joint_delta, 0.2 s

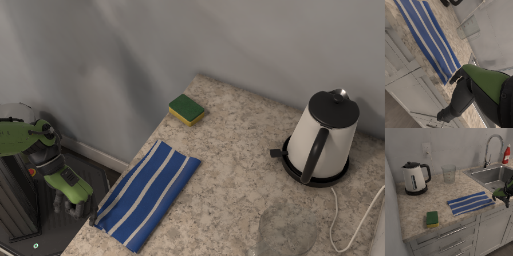R joints -65 81 121 -68 102, 193 -494 27, -28 -28 -92, 79 -61 -6, 53, tips 15 0 124, 15 92 125, 7 43 74, -10 40 66. Torso joints 861. Camera 327 -1035 951, 18 60 -78, 96 -29 0

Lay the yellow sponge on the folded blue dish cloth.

R503525547409499499t500500500i500500501m500500500r500500500
